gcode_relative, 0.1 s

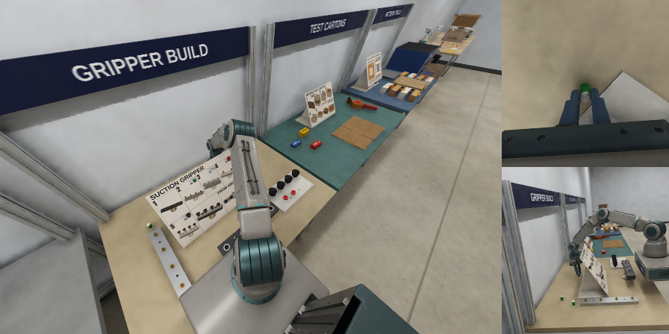R 611 -205 30, -11 14 -98, -77 -64 0, 16. Base. Camera -17 96 826, 51 -46 -73, -67 -74 0

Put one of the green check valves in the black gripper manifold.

G91 G1 X0.2 Y0.1 Z8.7 A0.0 B0.0 C0.0 S0.0
